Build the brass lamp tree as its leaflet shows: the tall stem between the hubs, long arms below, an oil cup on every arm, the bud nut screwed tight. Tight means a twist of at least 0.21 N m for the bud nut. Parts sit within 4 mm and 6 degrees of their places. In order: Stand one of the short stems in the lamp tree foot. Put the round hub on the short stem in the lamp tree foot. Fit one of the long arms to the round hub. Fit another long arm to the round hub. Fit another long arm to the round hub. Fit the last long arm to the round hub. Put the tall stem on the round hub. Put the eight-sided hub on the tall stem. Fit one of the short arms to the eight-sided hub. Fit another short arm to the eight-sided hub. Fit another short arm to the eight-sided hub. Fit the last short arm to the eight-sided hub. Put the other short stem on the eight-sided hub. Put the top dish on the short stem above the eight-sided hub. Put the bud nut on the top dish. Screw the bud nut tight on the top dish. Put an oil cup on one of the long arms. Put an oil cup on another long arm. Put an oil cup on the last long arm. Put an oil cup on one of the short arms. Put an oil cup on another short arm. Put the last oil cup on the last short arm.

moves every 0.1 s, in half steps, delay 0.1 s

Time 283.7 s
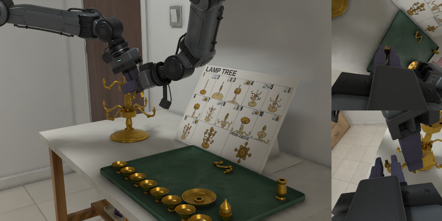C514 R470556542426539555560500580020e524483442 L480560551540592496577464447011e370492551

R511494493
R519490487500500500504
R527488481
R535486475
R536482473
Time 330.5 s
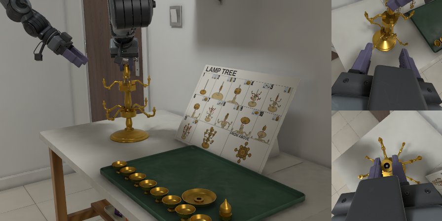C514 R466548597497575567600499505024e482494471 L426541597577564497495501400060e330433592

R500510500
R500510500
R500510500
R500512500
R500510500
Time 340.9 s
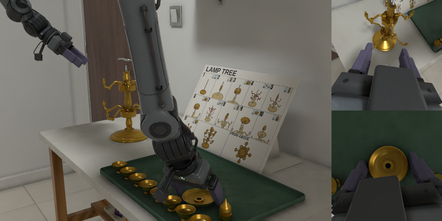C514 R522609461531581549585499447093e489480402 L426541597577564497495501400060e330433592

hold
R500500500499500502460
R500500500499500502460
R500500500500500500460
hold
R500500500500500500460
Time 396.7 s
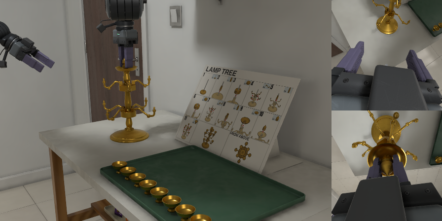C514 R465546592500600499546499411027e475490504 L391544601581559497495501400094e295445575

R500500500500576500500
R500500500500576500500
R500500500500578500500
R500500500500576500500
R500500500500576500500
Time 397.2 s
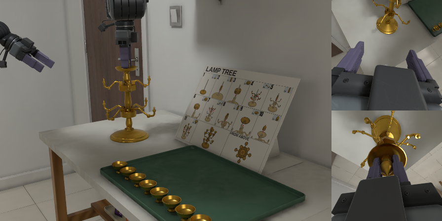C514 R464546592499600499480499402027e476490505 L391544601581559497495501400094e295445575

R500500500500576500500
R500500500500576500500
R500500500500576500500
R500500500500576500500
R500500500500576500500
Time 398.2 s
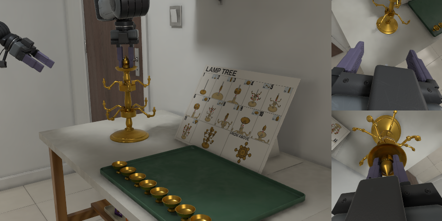C514 R463546594499600501401499512027e478489513 L391544601581559497495501400094e295445575

R500500500500536500500
hold
hold
R500500500500500500515
hold
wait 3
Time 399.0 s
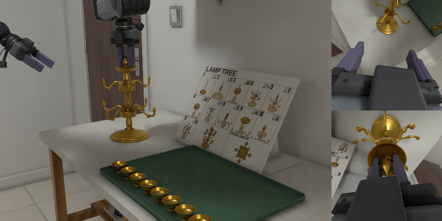C514 R463546594500600502409499542027e478488516 L391544601581559497495501400094e295445575

hold
hold
hold
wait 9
R500500500500492500500
R500500500500470500500
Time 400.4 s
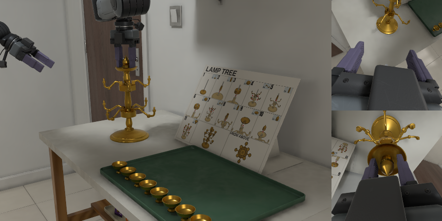C514 R463546594500600502409499541042e478488516 L391544601581559497495501400094e295445575

R500500500500448500500
R500500500500440500500
R500500500500440500500
R500500500500442500500
R500500500500440500500
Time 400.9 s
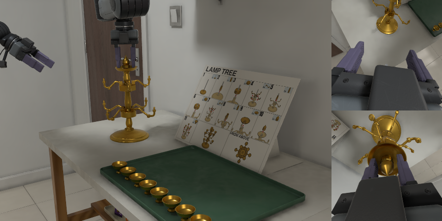C514 R463546594499600501401499486042e478489512 L391544601581559497495501400094e295445575

R500500500500440500500
R500500500500442500500
R500500500502442501500
R502500501501440503500
R503500499500440500500
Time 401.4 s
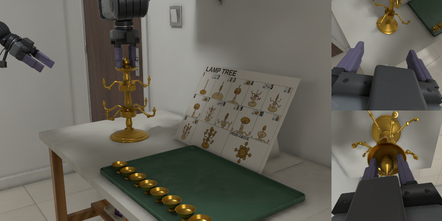C514 R463546593498600500425499434042e477490508 L391544601581559497495501400094e295445575

R500500500500442500500
R500500500500442500500
R497500501500440500500
R500500500500440500500
R500500500500442500500
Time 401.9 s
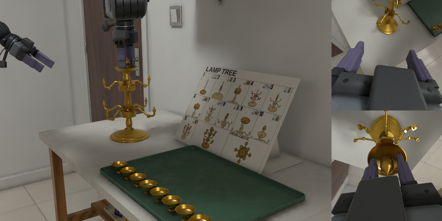C514 R464546592499600499474499403042e477490506 L391544601581559497495501400094e295445575

R500500500500442500500
R500500500500442500500
R500500500500440500500
R501500498499440502500
R501500498499442502500
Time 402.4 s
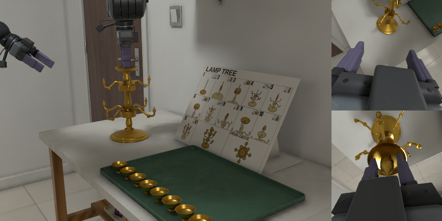C514 R465546592499600499531499405042e476490504 L391544601581559497495501400094e295445575

R498500499500442500500
R499500502500442500500
R499500502500442500500
R500500500500440500500
R500500500500440500500
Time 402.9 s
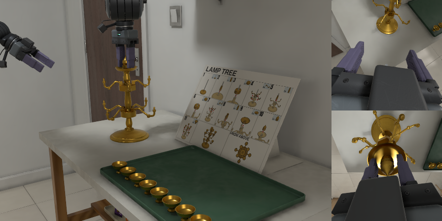C514 R465546592500600498574499433042e475490504 L391544601581559497495501400094e295445575

R500500500500450500500
R500500500500472500500
hold
hold
hold
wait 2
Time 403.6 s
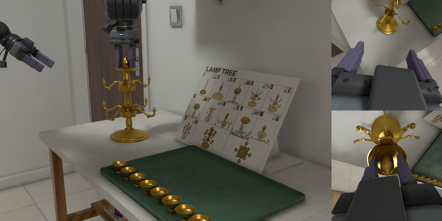C514 R466546593500600498591499458042e474490504 L391544601581559497495501400094e295445575

hold
R501500498500500500496
hold
hold
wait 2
R500500500500500500496
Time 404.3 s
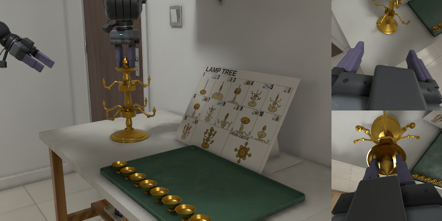C514 R466546592500600498591499458038e474490504 L391544601581559497495501400094e295445575

hold
R500500500500500500496
hold
R500500500500500500496
hold
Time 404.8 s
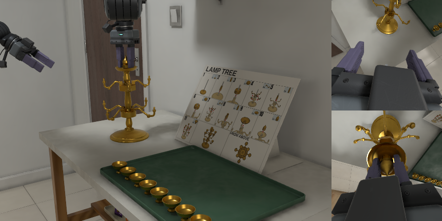C514 R466546592500600498591499458030e474490504 L391544601581559497495501400094e295445575

R502500501500500500496
hold
hold
hold
R500500500
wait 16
R500500500500508500500
R500500500500536500500
R500500500500560500500
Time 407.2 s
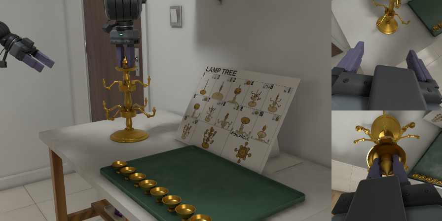C514 R466546592500600498588499452027e474490504 L391544601581559497495501400094e295445575

R499500502500566500500
R499500502500568500500
R499500502500568500500
R500500500500568500500
R500500500500568500500
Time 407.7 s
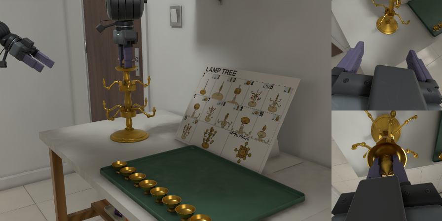C514 R465546592499600498547499412027e475490504 L391544601581559497495501400094e295445575

R500500500500568500500
R500500500500568500500
R500500500500568500500
R502500501500568500500
R502500501500568500500
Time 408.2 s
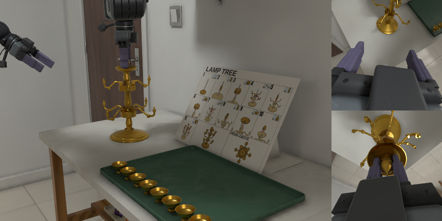C514 R464546592498600499482499402027e476490506 L391544601581559497495501400094e295445575

R502500501500568500500
R500500500500568500500
R500500500500568500500
R500500500498566499500
R502500501498566499500
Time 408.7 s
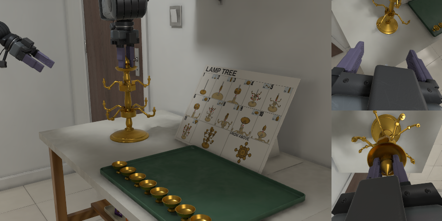C514 R463546593498600501421499439027e477489510 L391544601581559497495501400094e295445575

R502500501500568500500
R502500501500568500500
R500500500500568500500
R500500500500558500500
R500500500500532500500
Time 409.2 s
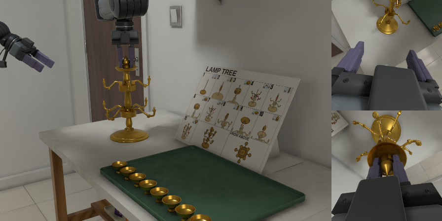C514 R463546594499600501400499494027e477489513 L391544601581559497495501400094e295445575

hold
hold
R500500500500500500515e503498509
hold
hold
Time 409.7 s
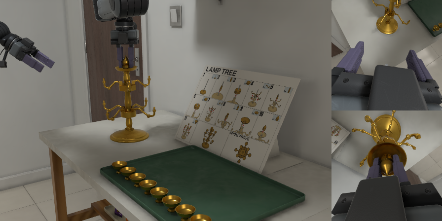C514 R463546594499600502400499509027e477488515 L391544601581559497495501400094e295445575

hold
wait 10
R500500500500500500496
hold
hold
hold
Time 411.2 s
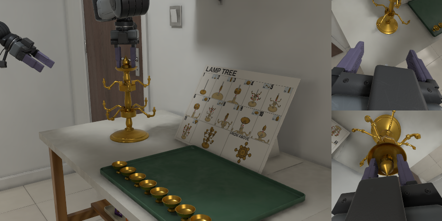C514 R463546594499600502400499509038e477488516 L391544601581559497495501400094e295445575

R500500500500500500496
hold
R500498500500500500496
hold
R500500500500500500496
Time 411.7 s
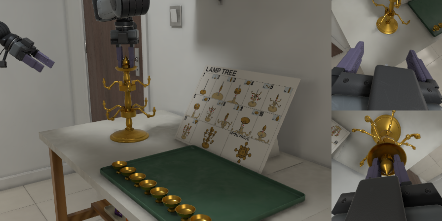C514 R463546594499600501400499509030e477488516 L391544601581559497495501400094e295445575

hold
R500500500500500500496
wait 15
R500500500500500500515
hold
hold
hold
hold
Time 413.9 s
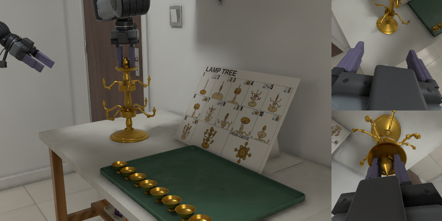C514 R463546594499600501400499509043e478488516 L391544601581559497495501400094e295445575

hold
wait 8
R500500500500492500500
R500500500500470500500
R500500500500448500500
R500500500500440500500
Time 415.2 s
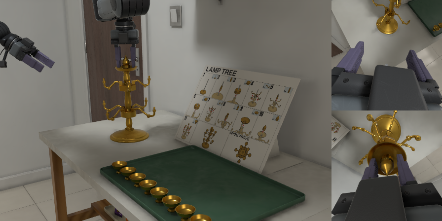C514 R463546594499600501400499498042e478488515 L391544601581559497495501400094e295445575

R500500500500440500500
R501500498500440500500
R500500500500442500500
R500500500500442500500
R500500500502440501500
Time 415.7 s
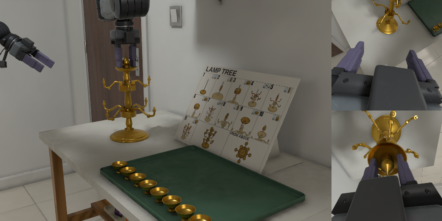C514 R463546593499600500417499444042e478489511 L391544601581559497495501400094e295445575

R500500500502440501500
R500500500500442500500
R500500500500442500500
R500500500500442500500
R500500500501442498500
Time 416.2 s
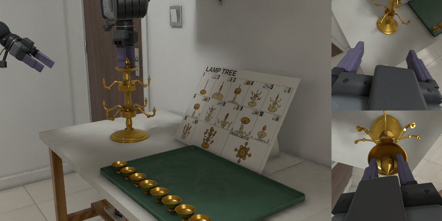C514 R464546593499600500462499407042e477490508 L391544601581559497495501400094e295445575

R500500500500440500500
R500500500500440500500
R500500500502442501500
R500500500500442500500
R500500500500440500500
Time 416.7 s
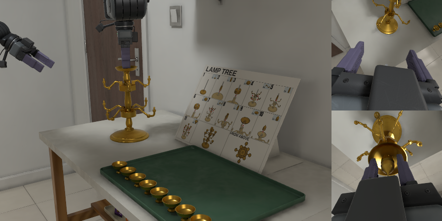C514 R465546592499600500525500403042e476490505 L391544601581559497495501400094e295445575

R502500501500440500500
R501500498500442500500
R500500500500442500500
R500500500500442500500
R500500500500440500500
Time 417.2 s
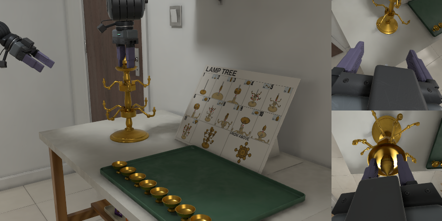C514 R465546593500600499570500429042e476490504 L391544601581559497495501400094e295445575

R500500500500440500500
R500500500500442500500
R500500500500442500500
R500500500500448500500
R500500500500472500500
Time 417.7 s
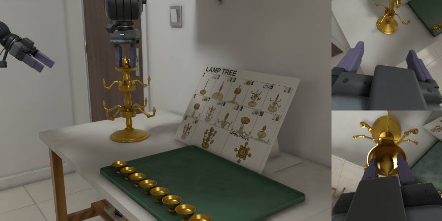C514 R466546593500600500598500479042e474490503 L391544601581559497495501400094e295445575

hold
R500500500500500500500
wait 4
R500500500500500500496
hold
hold
hold
R500500500500500500496
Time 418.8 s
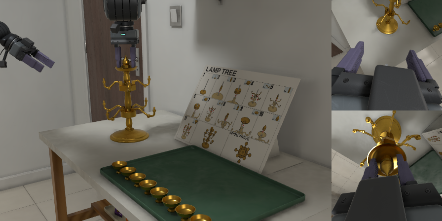C514 R466546593500600500600500491038e474490504 L391544601581559497495501400094e295445575

hold
R500500500500500500496
hold
R500500500500500500496
hold
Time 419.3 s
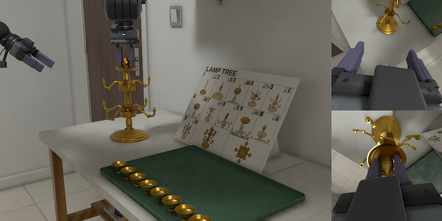C514 R466546593500600500600500491030e474490504 L391544601581559497495501400094e295445575

R500500500500500500496
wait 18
R500500500500504500500
R500500500500516500500
R500500500500526500500
R500500500500530500500
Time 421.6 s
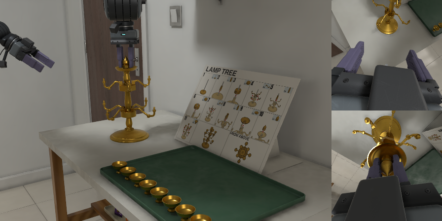C514 R466546593500600500599500486027e474490504 L391544601581559497495501400094e295445575

R500500500500530500500
R500500500500530500500
R500500500500530500500
R500500500500530500500
R500500500500530500500
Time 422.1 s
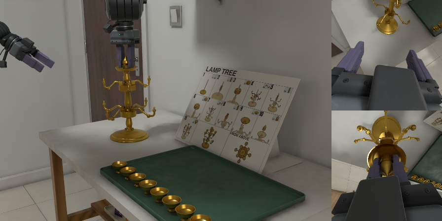C514 R466546593500600499591500458027e475490504 L391544601581559497495501400094e295445575

R498500499500530500500
R498500499500528500500
R498500499500528500500
R500500500500530500500
R500500500500530500500
